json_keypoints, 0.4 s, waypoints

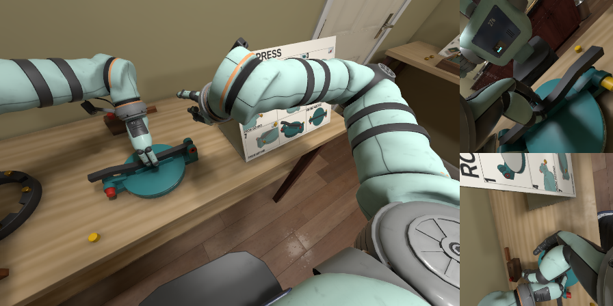R 479 -82 204, 83 53 -18, 2 -34 -94, 21, tips 13 16 104, 13 63 105, 5 36 62. L 464 39 67, -2 0 -100, 98 18 -2, 11, tips 12 -27 104, 18 -49 105, 3 -51 105. Base. Camera 158 -34 439, 54 -29 -79, -39 -92 7
{"right": {"points": [380.1, -146.3, 225.8, 479.0, -75.4, 223.9, 479.7, -89.3, 185.1], "thumb": [12.9, 15.8, 104.1], "index": [13.2, 62.7, 105.0], "middle": [5.1, 36.5, 62.2]}, "left": {"points": [466.0, 38.8, 187.3, 478.8, 41.8, 67.0, 448.6, 36.4, 67.6], "thumb": [12.0, -26.8, 103.9], "index": [17.5, -49.4, 105.2], "middle": [3.1, -50.7, 104.7]}, "base": [0.0, 0.0, 0.000]}

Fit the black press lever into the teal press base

{"right": {"points": [397.7, -117.3, 225.0, 501.9, -54.6, 218.2, 495.8, -62.4, 178.0], "thumb": [13.0, 15.7, 104.1], "middle": [5.1, 36.5, 62.3]}, "left": {"points": [466.0, 40.9, 218.7, 481.0, 44.3, 98.4, 446.2, 38.1, 99.1], "thumb": [11.7, -24.2, 104.2], "index": [17.8, -52.1, 105.5], "middle": [3.0, -53.8, 105.0]}, "base": [0.0, 0.1, 0.000]}
